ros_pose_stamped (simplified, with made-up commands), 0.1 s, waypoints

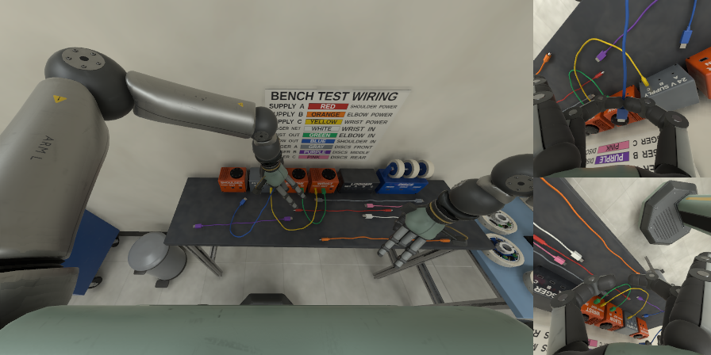R 345 -399 163, 5 17 -98, -82 58 6, 15, tips 0 -17 129, 23 100 131, 0 16 131, -23 96 135. L 514 -36 167, 10 -15 -98, 64 77 -5, 0, tips 0 11 128, 23 -101 131, 0 -6 130, -23 -104 128. Base. Head 0 51. Camera 131 -2 709, 63 0 -78, 0 -100 0
right_pose: {position: {x: 0.3451, y: -0.3995, z: 0.1630}, orientation: {x: -0.456, y: 0.886, z: 0.065, w: 0.062}}
right_gripper: {position: 0.0151}
right_thumb: {thumb_x: 0.0000, thumb_y: -0.0172, thumb_z: 0.1287}
right_index: {index_x: 0.0230, index_y: 0.1001, index_z: 0.1314}
right_middle: {middle_x: 0.0000, middle_y: 0.0156, middle_z: 0.1305}
right_ring: {ring_x: -0.0230, ring_y: 0.0957, ring_z: 0.1351}
left_pose: {position: {x: 0.5142, y: -0.0364, z: 0.1672}, orientation: {x: 0.336, y: 0.937, z: -0.055, w: 0.074}}
left_gripper: {position: 0.0000}
left_thumb: {thumb_x: 0.0000, thumb_y: 0.0107, thumb_z: 0.1282}
left_index: {index_x: 0.0230, index_y: -0.1010, index_z: 0.1307}
left_middle: {middle_x: 0.0000, middle_y: -0.0056, middle_z: 0.1297}
left_ring: {ring_x: -0.0230, ring_y: -0.1036, ring_z: 0.1278}
base: {forward: 0.0000, left: 0.0000, turn_left: 0.000}
head: {pan: 0.002, tilt: 0.890}

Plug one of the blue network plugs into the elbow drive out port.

right_pose: {position: {x: 0.3447, y: -0.3999, z: 0.1627}, orientation: {x: -0.454, y: 0.886, z: 0.065, w: 0.060}}
right_thumb: {thumb_x: 0.0000, thumb_y: -0.0171, thumb_z: 0.1295}
right_index: {index_x: 0.0230, index_y: 0.1030, index_z: 0.1286}
right_middle: {middle_x: 0.0000, middle_y: 0.0160, middle_z: 0.1309}
right_ring: {ring_x: -0.0230, ring_y: 0.0997, ring_z: 0.1315}
left_pose: {position: {x: 0.5154, y: -0.0781, z: 0.1055}, orientation: {x: 0.185, y: 0.978, z: -0.043, w: 0.086}}
left_thumb: {thumb_x: 0.0000, thumb_y: 0.0037, thumb_z: 0.1230}
left_index: {index_x: 0.0230, index_y: -0.1015, index_z: 0.1302}
left_middle: {middle_x: 0.0000, middle_y: 0.0071, middle_z: 0.1204}
left_ring: {ring_x: -0.0230, ring_y: -0.1036, ring_z: 0.1277}
base: {forward: 0.0000, left: 0.0002, turn_left: 0.000}
head: {pan: 0.012, tilt: 0.871}
